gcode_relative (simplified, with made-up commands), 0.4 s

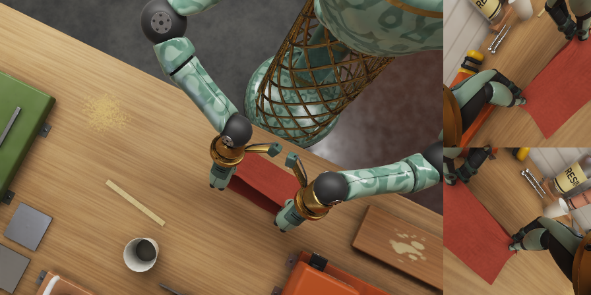R 429 -102 37, -21 0 -98, 98 -3 -21, 0, tips 13 36 106, 20 44 106, 5 43 108. L 445 49 40, -20 3 -98, -97 16 20, 0, tips 12 -34 106, 17 -43 106, 5 -42 107. Camera 478 -83 936, -10 -6 -99, -44 90 -1

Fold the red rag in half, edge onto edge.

T1 G91 G1 X5.9 Y-0.9 Z-14.8 A0.1 B-1.6 C0.0 S0.0
T2 G91 G1 X6.2 Y-0.9 Z-15.6 A-0.4 B-1.8 C0.1 S0.0
